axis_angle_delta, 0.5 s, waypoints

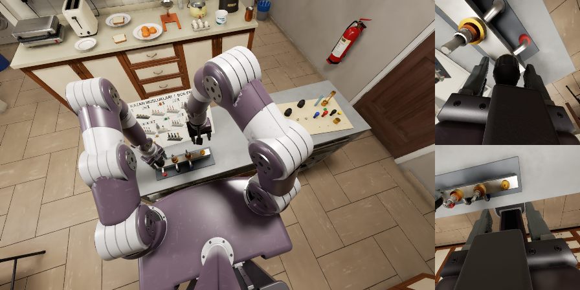R 387 -46 1057, 0 0 -100, 1 -100 0, 60. L 385 189 926, 0 0 -100, -65 76 0, 63. Base. Camera 5 -17 1714, 45 -13 -89, -27 -96 0

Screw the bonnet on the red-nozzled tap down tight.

right position: 0.0 0.0 0.0
left position: 0.0 0.0 0.0; rotation: 0.00 0.00 1.00 35.0
base: 0.0 0.0 0.0
